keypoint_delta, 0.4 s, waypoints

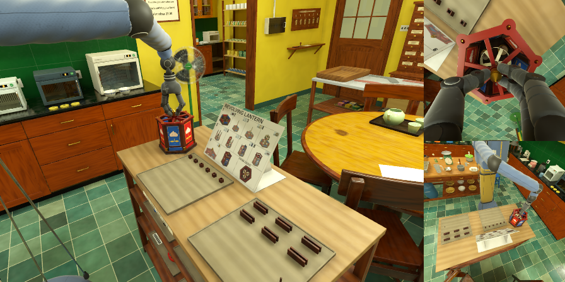R -230 467 1288, 1 100 -1, -95 1 32, 13, tips 0 -19 176, 15 15 177, -15 18 178. Base. Camera 679, -2 45 89, 100 5 0

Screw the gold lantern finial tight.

R500500498480501495520501508t500520491i500487495m500482493
